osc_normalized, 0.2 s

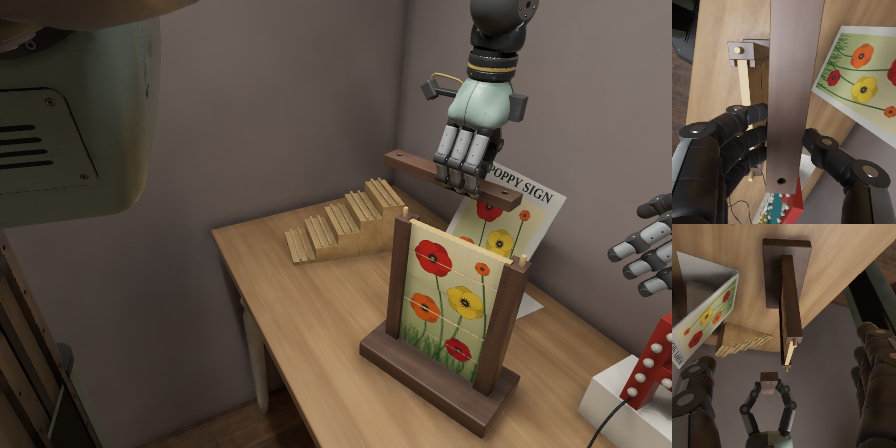R 627 -113 1130, -38 48 -79, -78 -62 0, 126, tips 0 -75 145, 23 74 147, 0 74 147, -23 74 147. L 527 91 1119, 0 1 -100, 89 46 0, 29, tips 0 25 145, 23 -22 146, 0 -21 146, -23 -21 146. Base. Camera 173 -411 1399, 24 82 -53, 96 -28 0

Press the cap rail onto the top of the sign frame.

[-0.001, -0.003, 0.000, 0.000, 0.000, 0.000, -1.00, 0.000, 0.000, 0.000, 0.000, 0.000, 0.000, 0.000, 0.000, 0.000, 0.000, 0.000, 0.000, -0.027, -0.147, -0.001, 0.002, 0.001, 0.058, 0.78, 0.000, 0.000, 0.000, 0.000, 0.000, 0.000, 0.000, 0.000, 0.000, 0.000, 0.000, 0.000, 0.000, 0.000, 0.000]
